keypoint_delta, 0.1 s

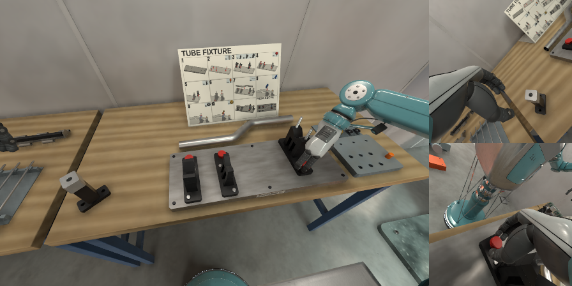R 291 426 291, 0 100 0, -79 0 -61, 31, tips 15 23 124, 21 69 125, 4 68 125. L -409 240 175, 0 100 0, 0 0 -100, 47, tips 15 -16 125, 24 -77 126, 6 -78 125. Base. Camera 1338, 0 75 67, 100 0 0

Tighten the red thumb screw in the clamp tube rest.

R499500502488500502516500494t501503500i500496500m500495500 L500500500500500495500500504t500501500i500500500m500500500
